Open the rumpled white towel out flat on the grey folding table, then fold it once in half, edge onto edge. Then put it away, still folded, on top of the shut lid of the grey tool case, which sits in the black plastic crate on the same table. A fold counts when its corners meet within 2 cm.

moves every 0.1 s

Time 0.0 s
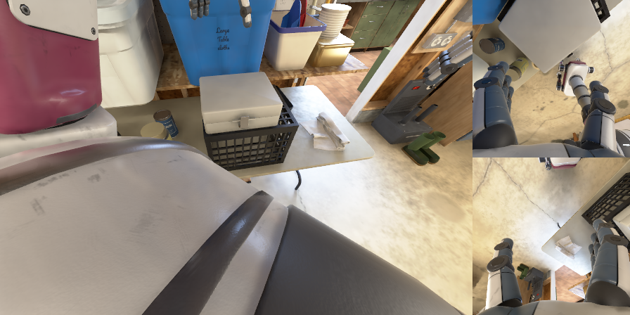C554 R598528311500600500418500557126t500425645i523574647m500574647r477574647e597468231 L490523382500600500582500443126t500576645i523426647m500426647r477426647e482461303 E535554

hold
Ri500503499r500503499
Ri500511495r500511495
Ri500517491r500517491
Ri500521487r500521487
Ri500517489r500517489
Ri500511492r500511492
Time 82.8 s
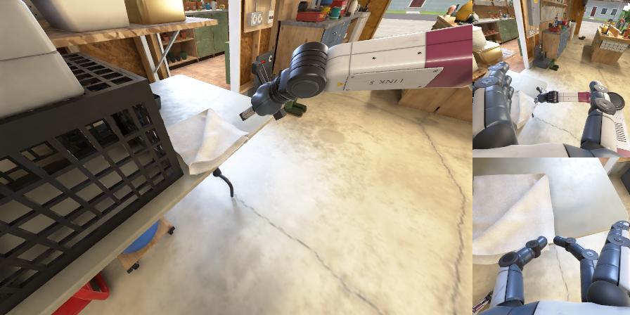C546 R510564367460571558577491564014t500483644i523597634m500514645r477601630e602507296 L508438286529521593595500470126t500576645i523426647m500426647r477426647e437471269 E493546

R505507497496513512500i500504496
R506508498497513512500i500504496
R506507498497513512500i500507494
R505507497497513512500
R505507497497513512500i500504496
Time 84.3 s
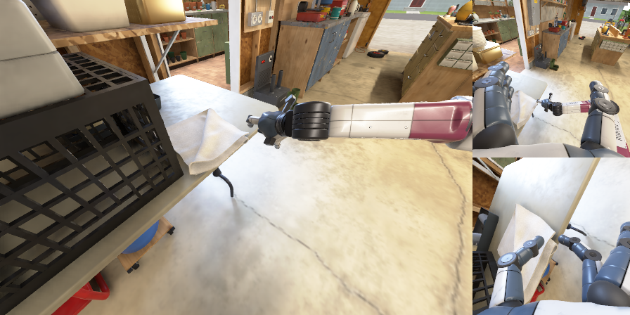C546 R516577364463557574582558496022t500479645i523602629m500519646r477602629e611530295 L508438286529521593595500470126t500576645i523426647m500426647r477426647e437471269 E493546

R498517504498510514500e500526500
R496516504499509513500
R495514504499508511500
R495510504499507510500
R495508504499505507500
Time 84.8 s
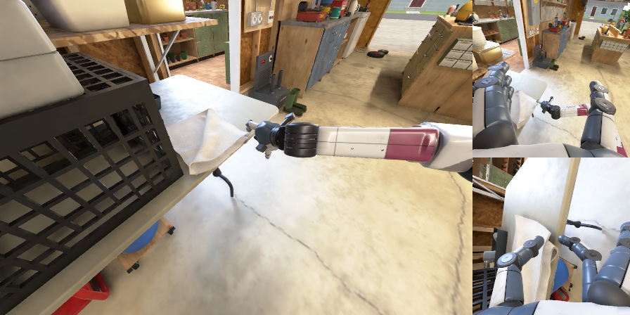C546 R514584367464551578565574482022t500479645i523602629m500519646r477602629e610541296 L508438286529521593595500470126t500576645i523426647m500426647r477426647e437471269 E493546

R495506504499504505500
R493505506
R491504508
R490503508
R490502507
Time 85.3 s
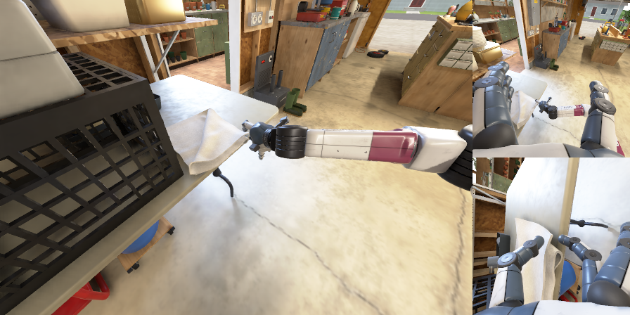C546 R511586370464550579561576479022t500479645i523602629m500519646r477602629e605544298 L508438286529521593595500470126t500576645i523426647m500426647r477426647e437471269 E493546

R492500506
R495498505
R495497504
R496498503
R499498502
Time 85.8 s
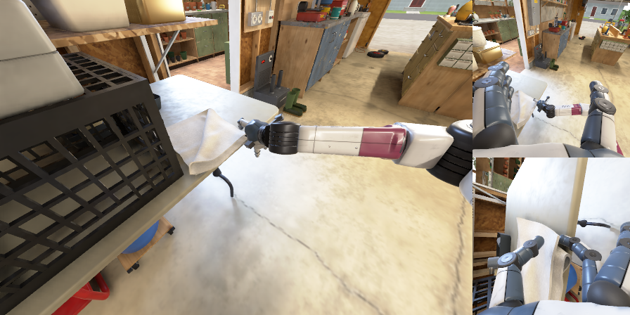C546 R507586372464551578561576479022t500479645i523602629m500519646r477602629e602544300 L508438286529521593595500470126t500576645i523426647m500426647r477426647e437471269 E493546

hold
hold
hold
R498500501t500505500m500495500
R497499501
Rt500506500
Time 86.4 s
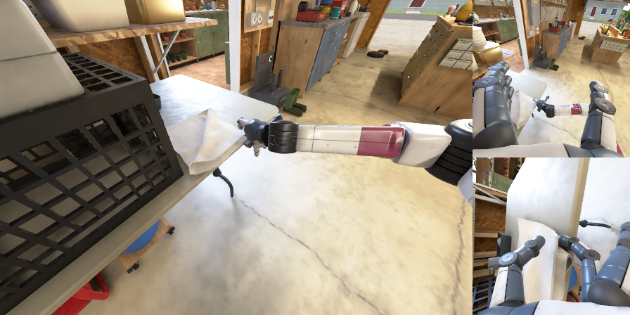C546 R507585373464550579561576479017t500482645i523602629m500516647r477602629e601543300 L508438286529521593595500470126t500576645i523426647m500426647r477426647e437471269 E493546

Rt500506500m500495500
Rt500505500m500495500
Rt500505500m500495500
Rt500505500m500495500
Rt500505500m500495500
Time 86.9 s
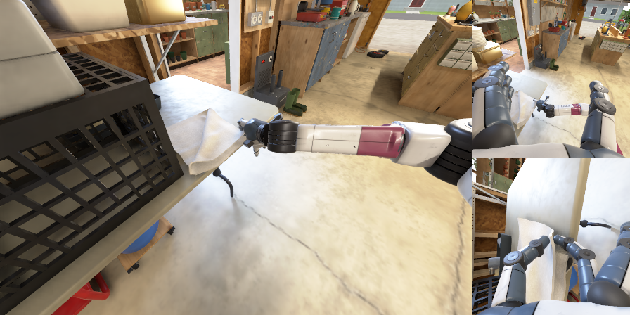C546 R506585373464550579561576479003t500489645i523602629m500510647r477602629e601543300 L508438286529521593595500470126t500576645i523426647m500426647r477426647e437471269 E493546

Rt500506500m500495500
Rt500506499m500494499
Rt500507499m500493499
Rt500512494i500498502m500482492r500498502
Rt500522488i500496504m500468481r500495504
Rt500529481i500494505m500458469r500494505
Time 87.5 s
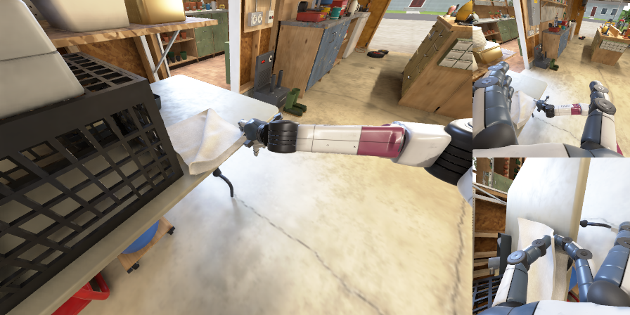C546 R506585373464550579561576479000t500493645i523600631m500508647r477599632e601543300 L508438286529521593595500470126t500576645i523426647m500426647r477426647e437471269 E493546

Rt500528482i500494505m500459470r500494505
Rt500527483i500494505m500460471r500494505
Ri500494505r500493505
Ri500493505r500493505
Rr500493504
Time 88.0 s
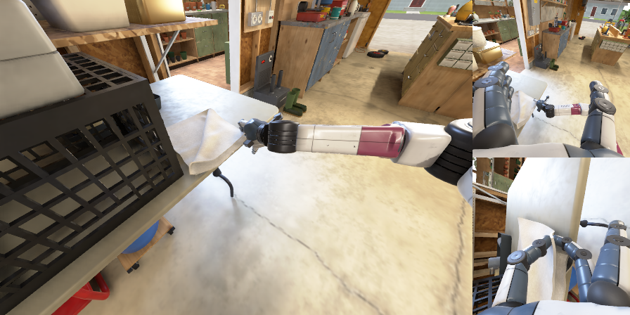C546 R506585373464550579561576479000t500494645i523591639m500507647r477590639e601543300 L508438286529521593595500470126t500576645i523426647m500426647r477426647e437471269 E493546

Rm500461472r500493504
Ri500496502r500493504
R499496501501498498500i500496503r500493504
R498491501502496496500i500495503r500494503
R496486500503493494500
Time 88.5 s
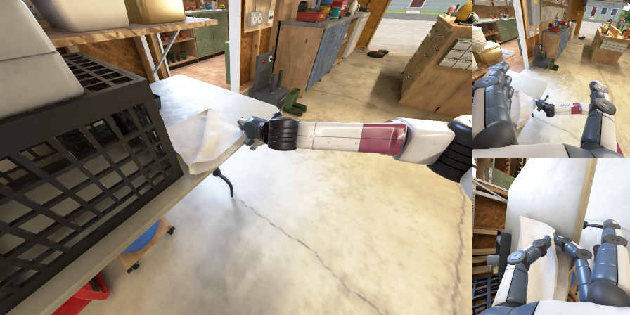C546 R506583373463550578565574483000t500494645i523585643m500507647r477580644e601542301 L508438286529521593595500470126t500576645i523426647m500426647r477426647e437471269 E493546

R495482500503491493500i500501499
R492477501504489491500i500500499r500498501
R489475501505488490500i500499500
R485474500505487489500i500497502
R481474501505486488500i500495502
